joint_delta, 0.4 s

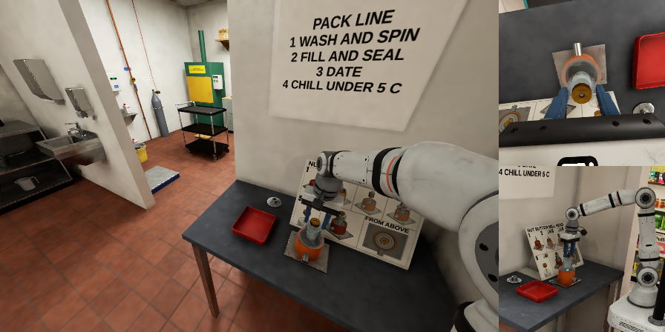R joints -24 6 110 1 63 -154, 453 176 161, -1 1 -100, 5 100 1, 45. Torso joints 433. Base. Camera 4 192 609, 76 40 -51, 47 -89 0

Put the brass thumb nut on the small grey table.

R498500503493496646495
